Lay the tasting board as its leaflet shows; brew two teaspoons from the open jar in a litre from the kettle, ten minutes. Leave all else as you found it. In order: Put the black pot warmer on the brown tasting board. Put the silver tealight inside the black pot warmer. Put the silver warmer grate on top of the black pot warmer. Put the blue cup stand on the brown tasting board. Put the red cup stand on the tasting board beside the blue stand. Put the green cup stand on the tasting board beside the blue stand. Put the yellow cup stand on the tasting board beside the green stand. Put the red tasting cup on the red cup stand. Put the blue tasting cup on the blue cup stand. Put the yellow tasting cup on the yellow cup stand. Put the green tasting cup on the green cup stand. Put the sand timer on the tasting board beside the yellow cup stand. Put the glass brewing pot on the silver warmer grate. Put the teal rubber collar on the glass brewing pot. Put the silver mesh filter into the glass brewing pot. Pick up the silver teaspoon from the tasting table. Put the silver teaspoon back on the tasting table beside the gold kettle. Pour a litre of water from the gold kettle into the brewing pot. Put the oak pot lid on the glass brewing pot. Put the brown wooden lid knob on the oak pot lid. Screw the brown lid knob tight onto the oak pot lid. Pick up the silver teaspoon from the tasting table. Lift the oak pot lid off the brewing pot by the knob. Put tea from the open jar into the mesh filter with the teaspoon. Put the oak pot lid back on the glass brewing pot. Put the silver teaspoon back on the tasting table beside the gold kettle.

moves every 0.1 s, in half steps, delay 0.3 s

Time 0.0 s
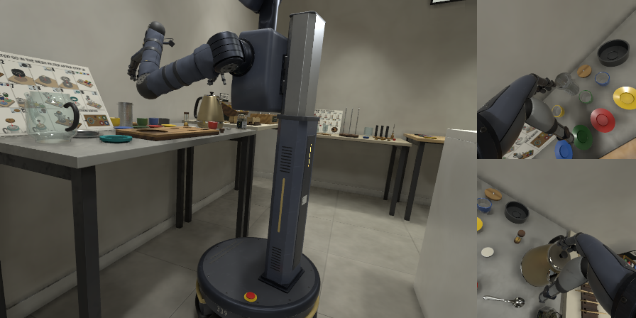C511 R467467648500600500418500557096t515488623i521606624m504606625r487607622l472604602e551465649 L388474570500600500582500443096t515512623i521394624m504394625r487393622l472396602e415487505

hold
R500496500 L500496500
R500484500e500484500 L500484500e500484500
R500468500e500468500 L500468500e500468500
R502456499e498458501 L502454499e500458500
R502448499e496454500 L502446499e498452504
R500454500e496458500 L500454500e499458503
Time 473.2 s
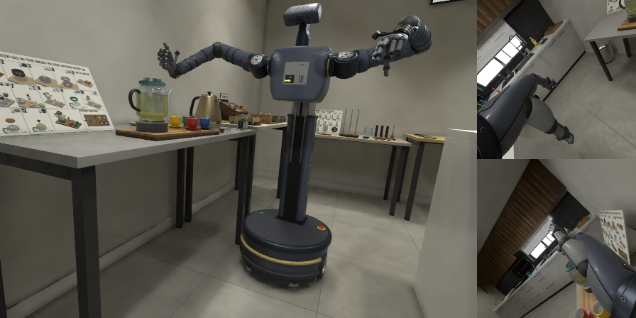C511 R418442588569492428428477434000t564596580i523580605m505584611r487579606l468568591e462415672 L627458488482597482568526568096t515512623i524394624m507394626r490460566l479461560e705415573

L497500499 B500500524
B500500512
R498500504 L497500499 B504500503
B514500500
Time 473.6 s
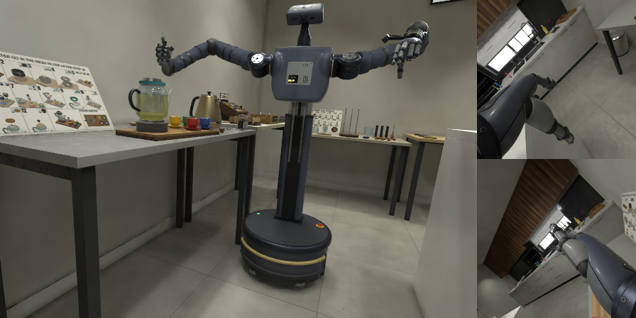C511 R423442570576492436436477427000t564596580i523580605m505584611r487579606l468568591e456415658 L642458494484597480560526576096t515512623i524394624m507394626r490460566l479461560e709415587

B528500499
B541500500
B551500500
B557500500
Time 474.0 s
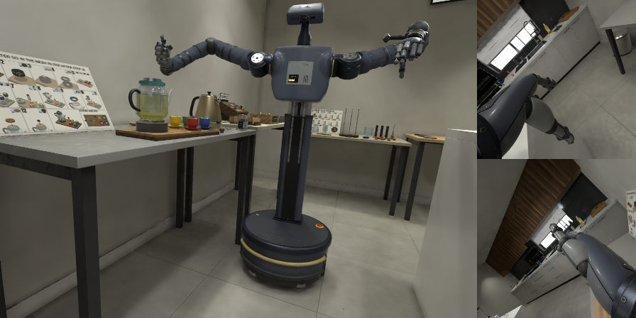C511 R422441565577491436436477426000t564596580i523580605m505584611r487579606l468568591e454415651 L641457489484596479559526576096t515512623i524394624m507394626r490460566l479461560e707415582

L499500498 B559500499
B559500499
B555500500
B547500500
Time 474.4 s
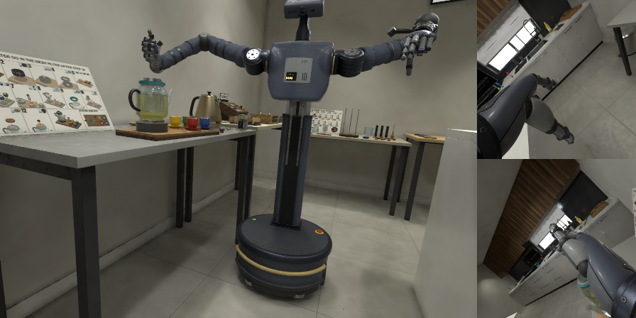C511 R413442540577492436436477426000t564596580i523580605m505584611r487579606l468568591e447415628 L633458465484597480560526576096t515512623i524394624m507394626r490460566l479461560e700415559

B536500500
B523500500
R504496510 B509500500
B501500497
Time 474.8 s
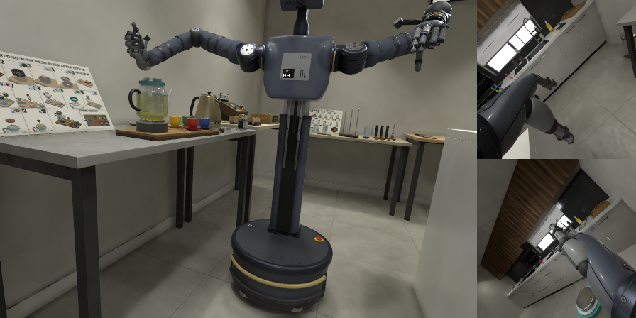C511 R407442521577492436436478426000t564596580i523580605m505584611r487579606l468568591e441415612 L626458446484597480560525576096t515512623i524394624m507394626r490460566l479461560e694415542

B499500492
B500500486
B500500480
B500500475
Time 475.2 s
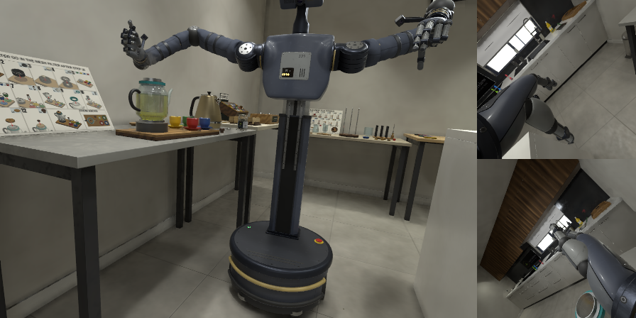C511 R406442520576492436436477427000t564596580i523580605m505584611r487579606l468568591e439415606 L625457443484597480560526576096t515512623i524394624m507394626r490460566l479461560e692415536

R499500503 B500500469
L499498503 B500500464
B500500459
R500500500 B500500455
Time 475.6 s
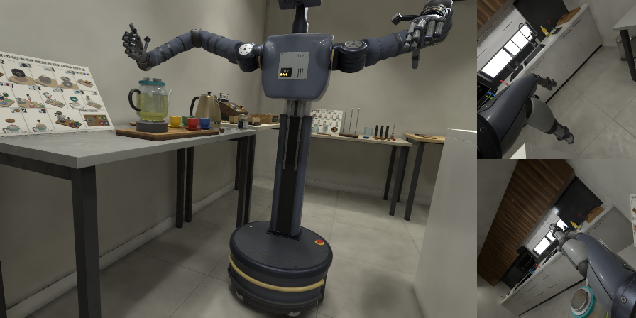C511 R403442532571492430430477432000t564596580i523580605m505584611r487579606l468568591e443415617 L615458438483597481566526571096t515512623i524394624m507394626r490460566l479461560e689415526

B500500450
B500500445
B500500441
R499500503 B500500437
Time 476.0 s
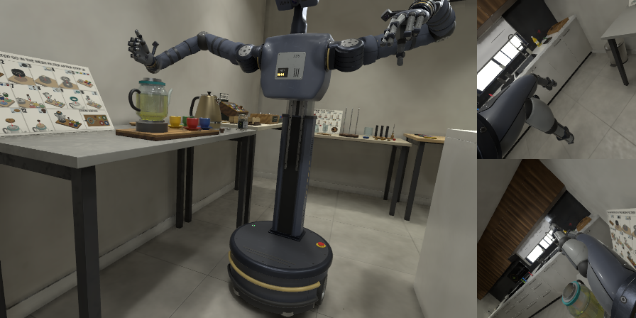C511 R400442552562492422423477440000t564596580i523580605m505584611r487579606l468568591e448415629 L599458433480597483574526563096t515512623i524394624m507394626r490460566l479461560e685415514

B500500433
L497500499 B500500430
B500500427
B500500424
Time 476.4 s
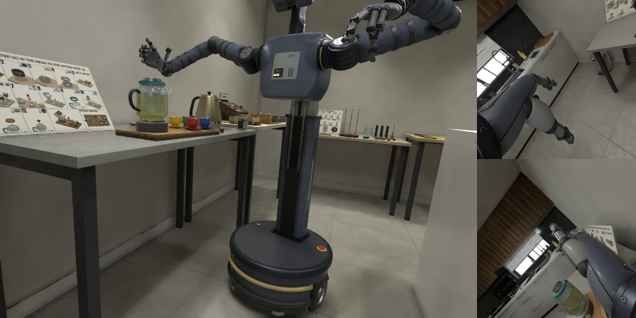C511 R400442588544492411412477458000t564596580i523580605m505584611r487579606l468568591e466415654 L570458430477597488585526546096t515512623i524394624m507394626r490460566l479461560e669415488

B500500422
B500500420
B500500418
B500500417
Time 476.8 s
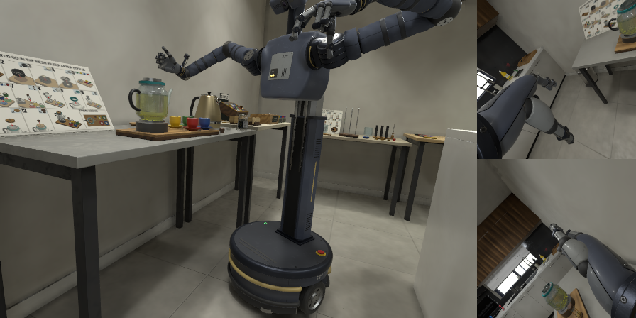C511 R407442621526492404405477477000t564596580i523580605m505584611r487579606l468568591e482415670 L542458432475597493593526527096t515512623i524394624m507394626r490460566l479461560e654415471

B500500416
B500500415
R503500501 B500500415
B500500416
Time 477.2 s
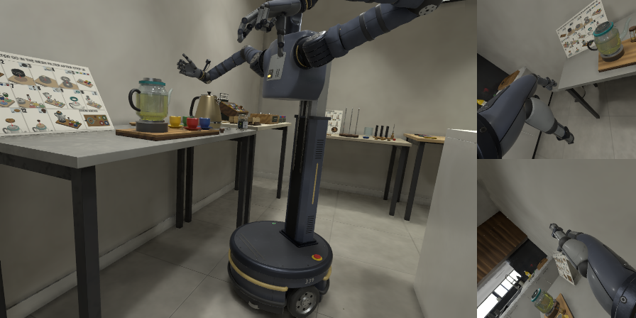C511 R429442664498492400403477504000t564596580i523580605m505584611r487579606l468568591e518415691 L505458444474597500597526500096t515512623i524394624m507394626r490460566l479461560e620415449

B500500416
B500500417
B500500418
B500500420
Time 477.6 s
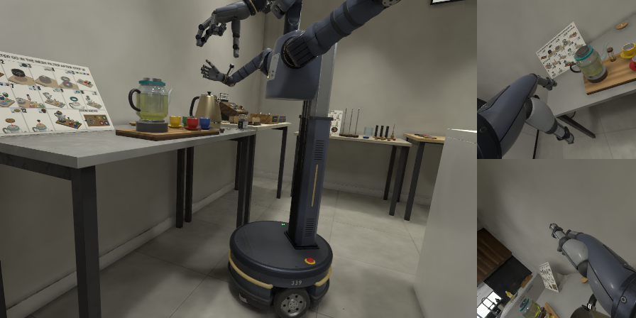C511 R459442696472492404407477529000t564596580i523580605m505584611r487579606l468568591e552415700 L475458464475597506593526475096t515512623i524394624m507394626r490460566l479461560e587415439

B500500422
B500500425
B500500428
B500500431
